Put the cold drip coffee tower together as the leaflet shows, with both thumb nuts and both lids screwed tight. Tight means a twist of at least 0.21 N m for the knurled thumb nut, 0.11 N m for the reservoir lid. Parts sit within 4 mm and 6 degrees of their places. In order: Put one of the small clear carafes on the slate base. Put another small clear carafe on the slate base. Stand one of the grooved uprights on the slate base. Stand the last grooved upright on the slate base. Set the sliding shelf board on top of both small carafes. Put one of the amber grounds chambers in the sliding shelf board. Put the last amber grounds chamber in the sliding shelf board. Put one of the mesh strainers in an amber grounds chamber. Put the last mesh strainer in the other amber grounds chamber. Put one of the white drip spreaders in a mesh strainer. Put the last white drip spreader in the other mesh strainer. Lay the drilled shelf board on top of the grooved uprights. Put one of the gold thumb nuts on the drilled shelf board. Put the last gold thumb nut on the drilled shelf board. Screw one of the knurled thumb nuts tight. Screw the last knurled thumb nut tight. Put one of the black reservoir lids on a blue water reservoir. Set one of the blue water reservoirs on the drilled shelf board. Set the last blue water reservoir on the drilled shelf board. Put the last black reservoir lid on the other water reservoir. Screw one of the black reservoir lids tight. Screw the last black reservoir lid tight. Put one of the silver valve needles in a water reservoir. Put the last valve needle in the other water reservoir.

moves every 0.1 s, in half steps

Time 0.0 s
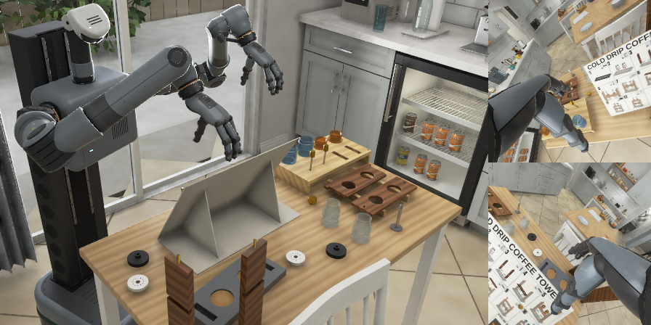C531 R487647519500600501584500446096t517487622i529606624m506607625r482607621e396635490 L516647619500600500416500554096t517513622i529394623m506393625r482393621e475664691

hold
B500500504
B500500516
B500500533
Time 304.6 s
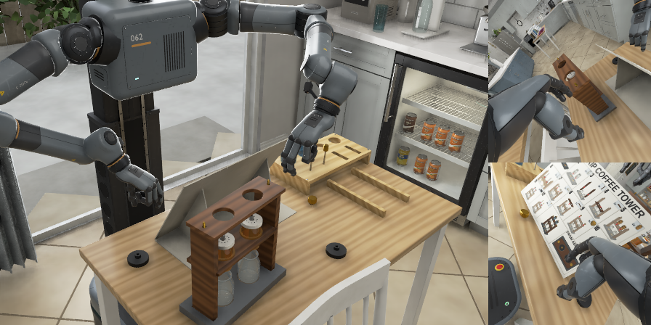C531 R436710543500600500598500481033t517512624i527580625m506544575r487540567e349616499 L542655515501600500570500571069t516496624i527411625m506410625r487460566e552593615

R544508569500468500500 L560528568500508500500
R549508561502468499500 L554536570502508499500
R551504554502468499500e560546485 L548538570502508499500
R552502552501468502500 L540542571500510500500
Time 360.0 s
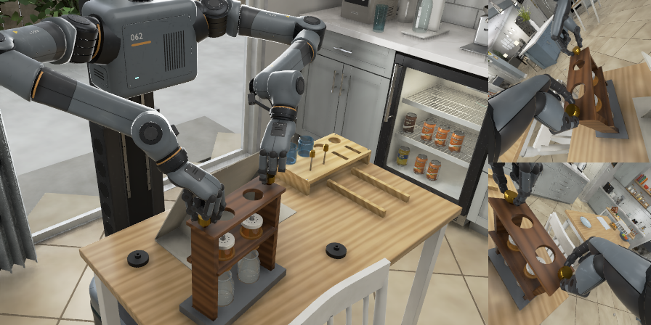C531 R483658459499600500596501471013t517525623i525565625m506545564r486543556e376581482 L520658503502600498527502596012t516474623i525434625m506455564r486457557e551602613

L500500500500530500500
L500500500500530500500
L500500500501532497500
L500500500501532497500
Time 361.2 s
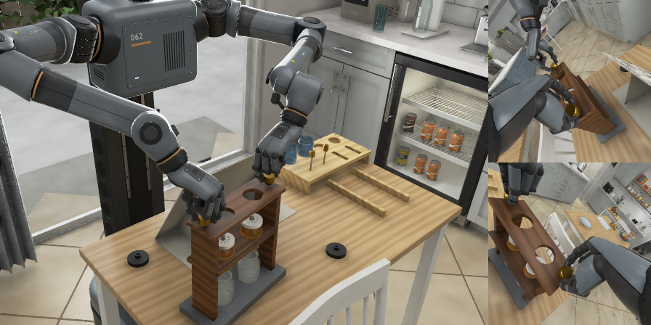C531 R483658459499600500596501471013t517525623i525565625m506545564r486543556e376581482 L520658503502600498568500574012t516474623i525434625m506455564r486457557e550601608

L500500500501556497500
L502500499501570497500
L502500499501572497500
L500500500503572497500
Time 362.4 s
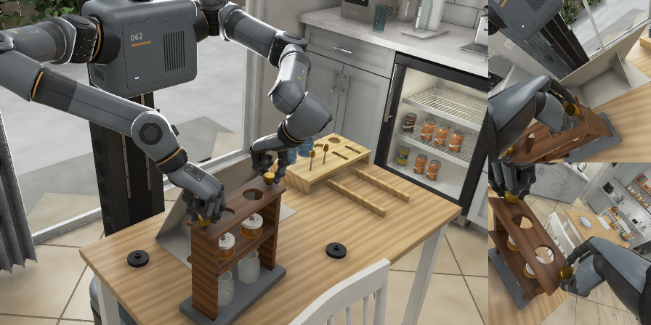C531 R483658458499600500596501471013t517525623i525565625m506545564r486543556e376581482 L520658503502600497575497434012t516473623i525434625m506455564r486457557e531603572

L500500500503552497500
L502500499501546497500
L503500501499544498500
L501500502499548498500
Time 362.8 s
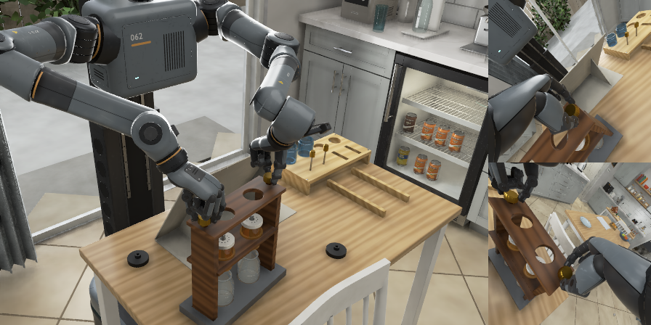C531 R483658459499600500596501471013t517525623i525565625m506545564r486543556e376581482 L520658503502600497547497412012t516473623i525434625m506455564r486457557e526602567

L500500500501556496500
L500500500501566496500
Rt505516496 L500500500501566497500
L500500500502542499500t502490498
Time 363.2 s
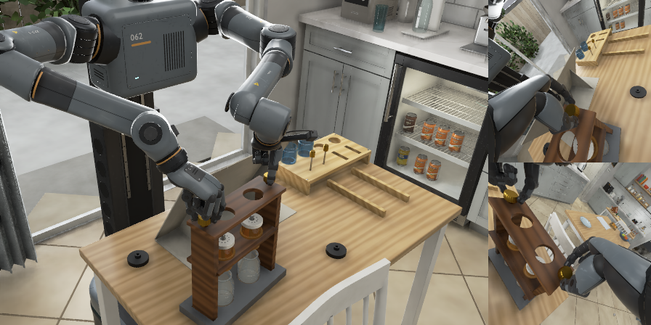C531 R483658458499600500596501471013t517525623i525565625m506545564r486543556e376581482 L520658503502600497503497400012t516473623i525434625m506455564r486457557e525596565

hold
hold
L500500500500500500500t502493498i500507498
L500500500t501498499i500502499
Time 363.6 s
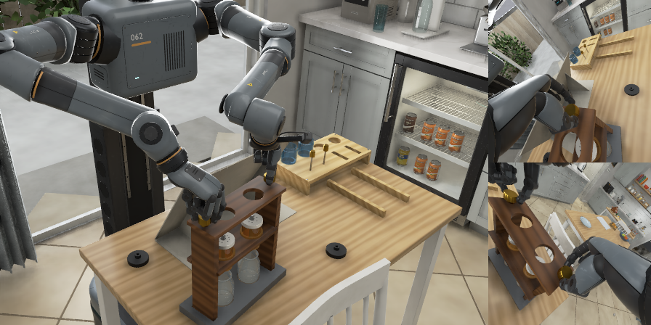C531 R483658459499600500596501471013t518525624i525565625m506545564r486543556e376581482 L520658503502600497496497400012t516473623i525434625m506455564r486457557e524595565

Lt500501500i500499500
Lt500501500i500499500
Lt500502500i500499500
Lt500502500i500498500
hold
Rt503516496 Li500499500m500500501
Lt500501500m500501505r500502504
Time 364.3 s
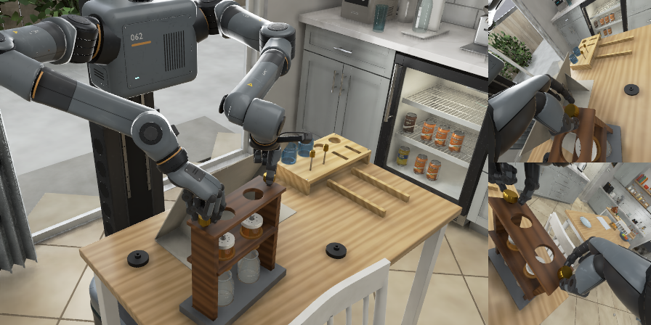C531 R483658459499600500596501471013t518525624i525565625m506545564r486543556e376581482 L520658503502600497496497400017t516476623i526430625m506455564r486457557e524595565

Lt501501500m500500506r500503506
Lm500500506r500502507
Lm500500506r500501506
Lr500500504
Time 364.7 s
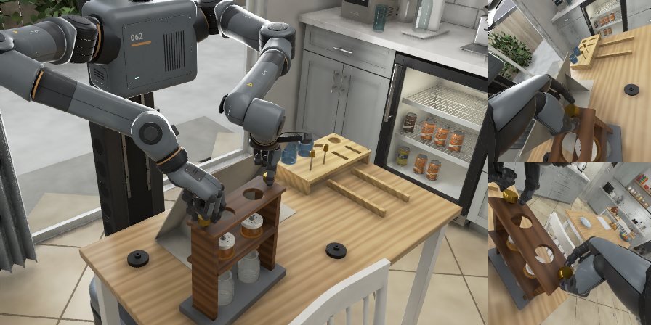C531 R483658459499600500596501471013t518525624i525565625m506545564r486543556e376581482 L520658503502600497496497400017t517477623i526430625m506456571r487460564e524595565

Lm500500503
hold
Lm500500501
hold
L500500500500496500500
Rt502516496 L500500500498474501500
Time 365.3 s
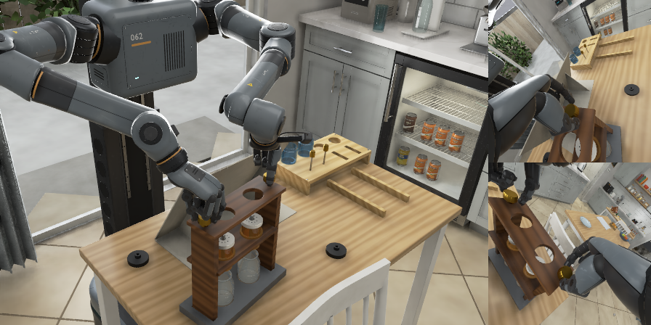C531 R483658459499600500596501471013t518525624i525565625m506545564r486543556e376581482 L520658503502600497497497400017t517477623i526430625m506456575r487460566e524595565

L500500500498450501500
L502500499499440503500
L500500500499440503500
L500500500499438503500
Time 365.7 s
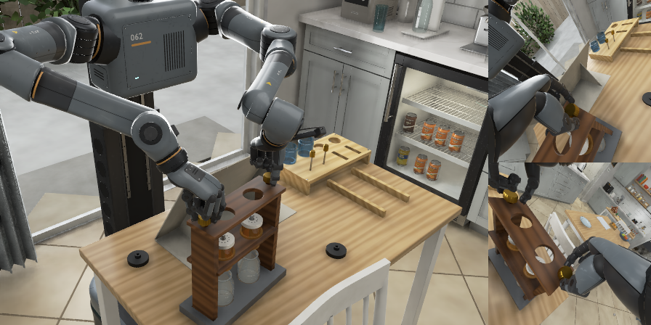C531 R483658458499600500596501471013t517525623i525565625m506545564r486543556e376581482 L520658502502600497537496407017t517477623i526430625m506456575r487460566e525597566

L501500502499438503500
L501500502499438503500
L500500500499438503500
L500500500499438503500
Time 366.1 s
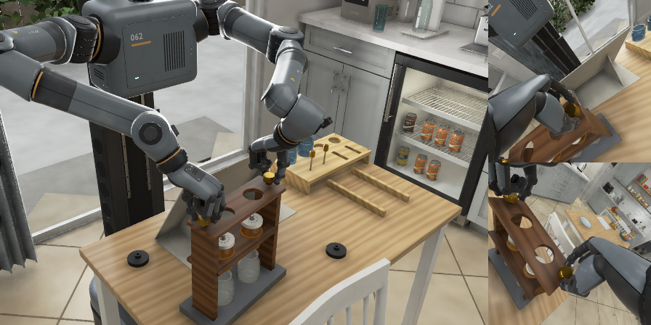C531 R483658459499600500596501471013t517525623i525565625m506545564r486543556e376581482 L520658502502600498575497434017t517477623i526430625m506456575r487460566e531599571

L501500502499438503500
L503498501499438503500
L503498501497438503500
L501500502497438503500
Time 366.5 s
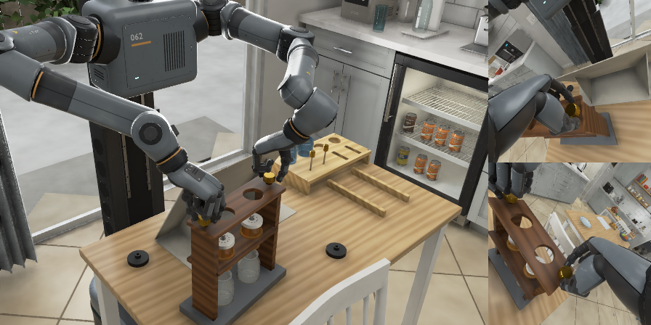C531 R483658458499600500596501471013t517525623i525565625m506545564r486543556e376581482 L520658503502600498597497475017t517477623i526430625m506456575r487460566e539601581

L501500502498438501500
L500500500499438503500
L498500501499438503500
L500500500498440501500
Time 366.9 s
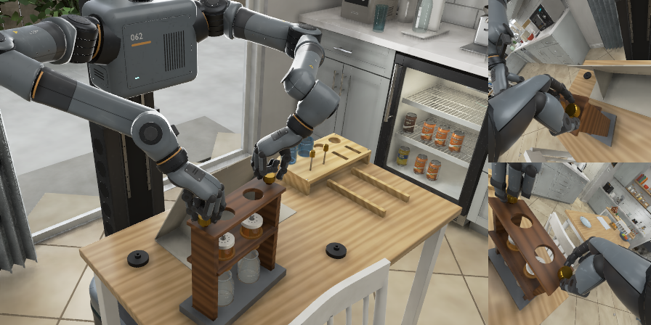C531 R483658459499600500596501471013t517525623i525565625m506545564r486543556e376581482 L520658503502600498598498521017t517477623i526430625m506456575r487460566e546602593

L500500500496440501500
L498500501497438503500
L499502503499438503500
L500500500499440503500
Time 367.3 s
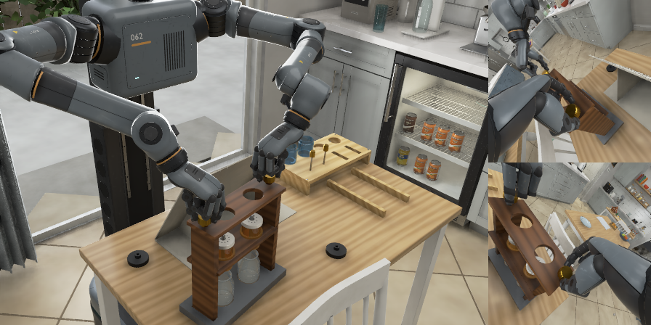C531 R483658459499600500596501471013t517525623i525565625m506545564r486543556e376581482 L520658503503600498578499562017t517477623i526430625m506456575r487460566e550600605

L500500500499440503500
L498500501498442501500
L498500501496444501500
L498500501497446503500
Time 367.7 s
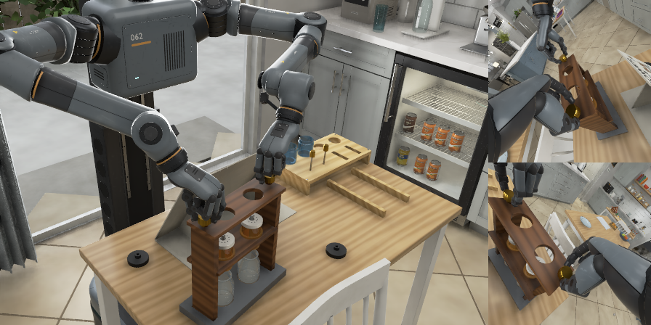C531 R483658459499600500596501471013t517525623i525565625m506545564r486543556e376581482 L520658503503600497545501589017t517477623i526430625m506456575r487460566e551598612

L500502500499446503500
L500500500498448501500
L499500498498452501500
L499500498498472501500
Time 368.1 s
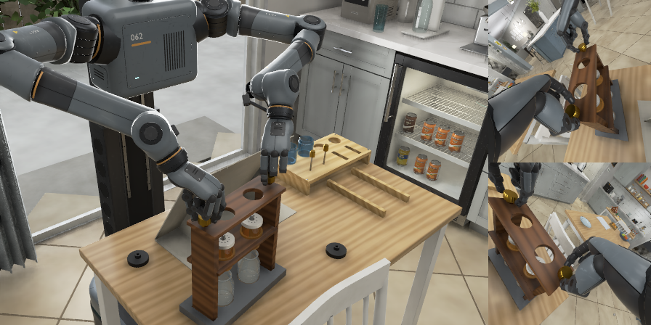C531 R483658459499600500596501471013t517525623i525565625m506545564r486543556e376581482 L520658503502600497508503600017t517477623i526430625m506456575r487460566e551602614

L500500500500490500500
hold
L502500499
hold
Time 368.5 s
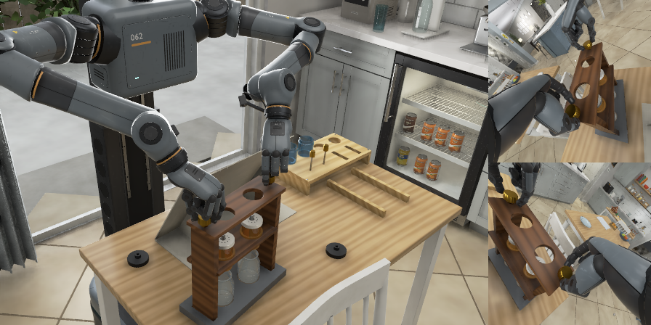C531 R483658459499600500596501471013t517525623i525565625m506545564r486543556e376581482 L520658503502600497504503600017t517477623i526430625m506456575r487460566e551603614

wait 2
Lt500497500i500503500
L497500499t500495500i500505500
Lt500501500
L500500500t500501500i500502500
